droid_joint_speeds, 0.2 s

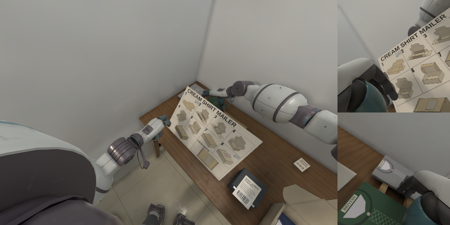R joints 73 32 -90 74 89 -37 -26, 752 -62 51, -1 0 -100, 50 87 0, 119, tips 21 -28 144, 30 143 145, 6 144 146. L joints -24 28 -8 138 5 -29 14, 418 160 146, 54 -18 -82, -78 26 -57, 37, tips 21 -29 153, 30 -87 154, 6 -87 155. Torso joints 565. Base. Camera 102 24 756, 56 20 -80, 33 -94 0

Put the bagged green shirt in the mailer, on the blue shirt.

[-0.03, -0.03, -0.09, -0.09, 0.07, 0.12, -0.09, 0.00, 0.000, 0.000, 0.000, 0.000, 0.000, 0.000, 0.000, 0.000, 0.000, 0.00, 0.00, 0.00, 0.01, 0.00, 0.00, 0.00, 0.69, 0.000, 0.000, 0.000, 0.000, 0.000, 0.000, 0.000, 0.000, 0.000, -0.002, 0.000, 0.000, 0.00]
